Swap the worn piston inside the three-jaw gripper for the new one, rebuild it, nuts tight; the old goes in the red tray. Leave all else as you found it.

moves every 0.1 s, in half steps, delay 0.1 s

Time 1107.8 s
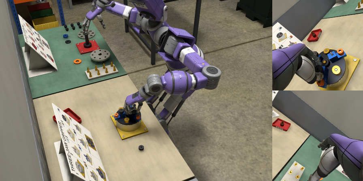C540 R434719659500600500410500457096t515488623i521606624m504606625r487607622e435709731 L492771535501600500599499484018t515469624i525437625m506437625r490459557e586729548

L500500500500618500500r500499499
L500500500500622500500
Re500502500 L500500500500624500500e388460474
L500502500500624500500
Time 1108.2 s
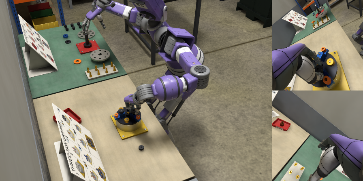C540 R434719659500600500410500457096t515488623i521606624m504606625r487607622e435709731 L492771535500600500556500417018t515469624i525437625m506437625r490457555e569723542

L500500500499624498500
L501500502499622498500e403476500
L500500500499622498500
L501500502499624498500
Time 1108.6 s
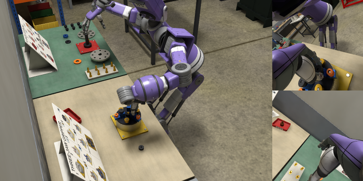C540 R434719659500600500410500457096t515488623i521606624m504606625r487607622e435709731 L492771535499600500473500404018t515469624i525437625m506437625r490457555e548717540

L501500502499622498500e453480509
L503500500497616500500e468472508
L503500500497576500500
L502500499499530498500
